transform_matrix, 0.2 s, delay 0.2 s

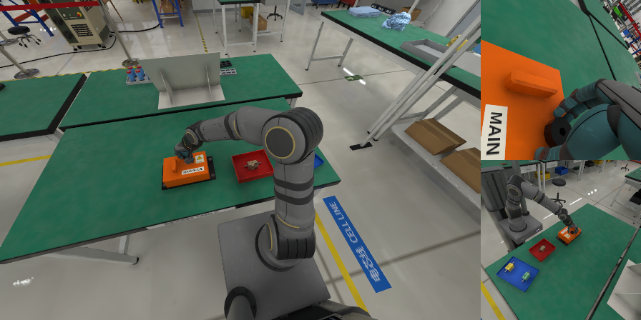R 455 265 71, 1 -2 -100, 64 77 -2, 39, tips 13 13 104, 18 65 106, 4 65 106. Base. Head -14 54. Camera 10 142 622, 57 -14 -81, -24 -97 0
matrix: -0.766 0.642 0.005 0.455 0.642 0.766 -0.024 0.265 -0.020 -0.016 -1.000 0.071; gripper: 0.039; thumb: 0.013 0.013 0.104; index: 0.018 0.065 0.106; middle: 0.004 0.065 0.106
base: 0.000 0.000 0.000
head: -0.245 0.949

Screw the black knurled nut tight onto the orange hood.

matrix: -0.969 -0.248 0.008 0.457 -0.248 0.969 0.005 0.263 -0.009 0.003 -1.000 0.076; gripper: 0.040; thumb: 0.013 0.014 0.104
head: -0.244 0.948
